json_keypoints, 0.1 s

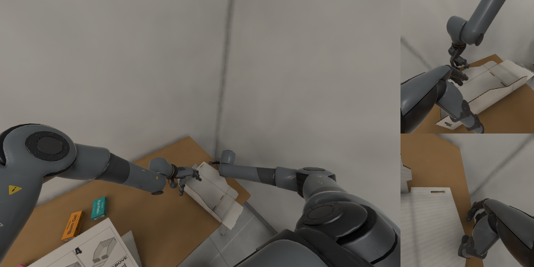R 551 -361 16, -16 7 -99, 90 -41 -17, 18, tips 18 23 108, 26 70 109, 6 44 75, -13 40 66. L 472 -134 124, -24 -9 -97, -36 93 0, 96, tips 17 13 122, 29 -105 124, 6 -102 125, -17 -98 123. Base. Camera 128 -35 760, 70 -31 -64, -41 -91 0
{"right": {"points": [569.4, -369.7, 133.9, 533.6, -353.4, 18.9, 567.4, -368.8, 12.4], "thumb": [17.5, 22.6, 108.0], "index": [26.1, 70.0, 108.5], "middle": [5.6, 43.7, 74.9], "ring": [-13.1, 40.2, 66.4]}, "left": {"points": [500.8, -122.4, 240.4, 451.3, -79.4, 124.3, 493.0, -187.7, 124.4], "thumb": [16.5, 13.1, 121.8], "index": [28.9, -104.9, 123.9], "middle": [5.6, -102.2, 124.7], "ring": [-17.1, -97.8, 122.6]}, "base": [0.0, 0.0, 0.000]}

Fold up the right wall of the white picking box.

{"right": {"points": [569.3, -369.8, 133.8, 533.6, -353.5, 18.8, 567.4, -368.9, 12.3], "thumb": [17.5, 22.8, 107.2], "index": [25.8, 70.2, 108.6], "middle": [5.6, 43.7, 74.8], "ring": [-13.1, 39.5, 66.6]}, "left": {"points": [500.9, -122.6, 238.8, 451.4, -79.6, 122.8, 493.1, -187.9, 122.8], "thumb": [16.4, 11.2, 122.4], "index": [29.0, -103.6, 124.3], "middle": [5.6, -102.8, 124.7], "ring": [-17.6, -102.8, 121.2]}}
